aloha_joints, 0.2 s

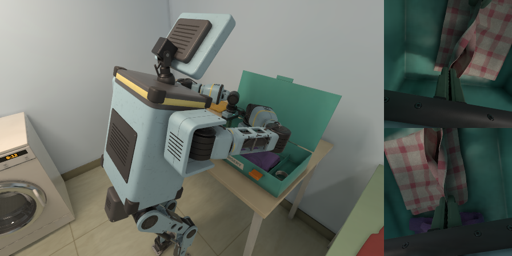R joints 98 20 -88 76 90 -78 -36, 534 -61 857, -12 21 -97, 99 0 -12, 3. L joints 102 12 -93 66 89 -86 -36, 551 60 867, -12 0 -99, -99 1 12, 2. Torso joints 444. Base. Camera -260 -623 1547, 50 67 -55, 79 -61 -2
[1.788, 0.210, -1.622, 1.160, 1.547, -1.493, -0.624, 0.02, 1.702, 0.357, -1.533, 1.323, 1.577, -1.357, -0.620, 0.02, 0.444, 0.000, 0.000, 0.000]

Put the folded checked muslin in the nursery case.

[1.778, 0.201, -1.623, 1.139, 1.542, -1.487, -0.637, 0.00, 1.696, 0.352, -1.534, 1.312, 1.574, -1.353, -0.627, 0.00, 0.444, 0.000, 0.000, 0.000]
